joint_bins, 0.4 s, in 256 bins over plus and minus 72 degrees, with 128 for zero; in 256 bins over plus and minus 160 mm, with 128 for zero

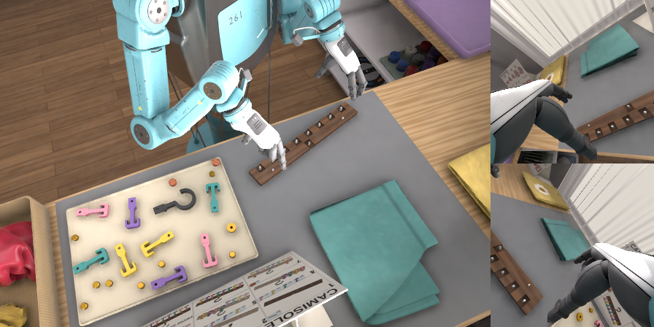R joints 11 24 -5 144 18 -107 23, 388 -246 168, 0 0 -100, 100 0 0, 72, tips 15 -12 123, 15 105 124, 6 44 75. L joints 25 -9 -36 125 -18 -115 25, 413 42 176, -5 0 -100, -100 0 5, 96, tips 15 12 123, 21 -106 124, 4 -106 125. Torso joints 320. Base. Camera 651 -587 880, -34 35 -87, 77 63 -5

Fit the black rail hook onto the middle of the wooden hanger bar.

124 131 133 128 136 133 123 176 128 130 129 128 125 128 128 128 128 128 132 127 128 132 130 131 255 128 124 129 128 131 129 128 130 128 128 128 128 128
